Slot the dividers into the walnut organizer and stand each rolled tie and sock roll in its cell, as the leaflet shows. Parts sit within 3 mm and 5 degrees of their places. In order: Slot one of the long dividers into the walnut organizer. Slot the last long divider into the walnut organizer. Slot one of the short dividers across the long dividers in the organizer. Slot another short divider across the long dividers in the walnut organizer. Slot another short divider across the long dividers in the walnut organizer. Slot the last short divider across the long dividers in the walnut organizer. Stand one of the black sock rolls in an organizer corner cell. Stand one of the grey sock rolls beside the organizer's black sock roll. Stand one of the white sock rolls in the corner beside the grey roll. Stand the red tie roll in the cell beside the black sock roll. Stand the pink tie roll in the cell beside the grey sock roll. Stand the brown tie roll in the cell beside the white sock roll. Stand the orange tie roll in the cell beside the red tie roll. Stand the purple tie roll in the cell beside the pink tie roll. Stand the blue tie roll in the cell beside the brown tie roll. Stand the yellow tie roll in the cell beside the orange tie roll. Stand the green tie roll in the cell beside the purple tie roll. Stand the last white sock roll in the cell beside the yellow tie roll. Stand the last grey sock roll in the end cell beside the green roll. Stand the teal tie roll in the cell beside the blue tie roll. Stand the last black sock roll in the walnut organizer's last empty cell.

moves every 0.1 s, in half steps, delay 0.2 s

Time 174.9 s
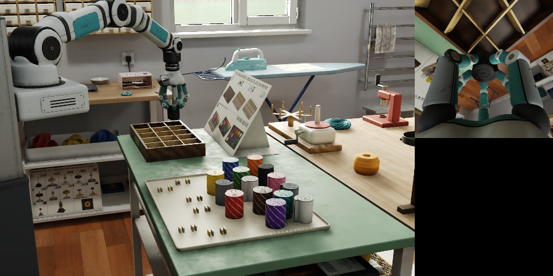C516 R465616768500600500484500599045t500470647i529491646m518525647r482525646l471490646e420516683

R498532497
R498528497
R499522498m491486493r510487493l515506493
R500520497
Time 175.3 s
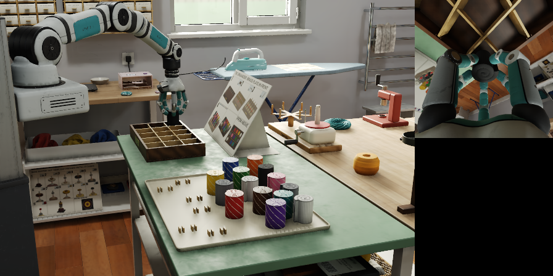C516 R464624768500600500484500599045t500470647i529491646m518525647r482525646l471490646e420520684

R499516496
R499508496
hold
hold
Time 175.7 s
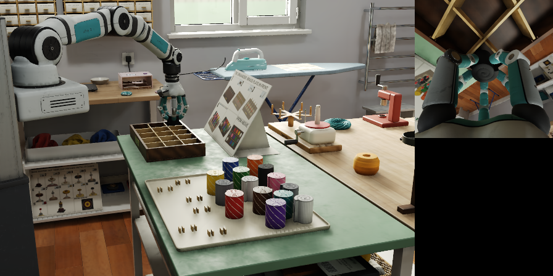C516 R464628768500600500484500599045t500470647i529491646m518525647r483525646l471491646e420523685

hold
R499498498
R500502497
R500506497
R500506497
R499504498
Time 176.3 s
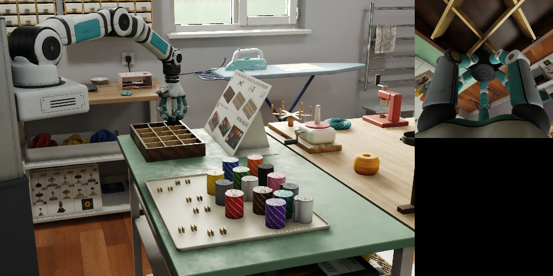C516 R464629768500600500484500599045t500470647i529491646m518525647r483525646l471491646e420524685

R500504497
R499506496
R499504496m489486493l515504494
R498504497
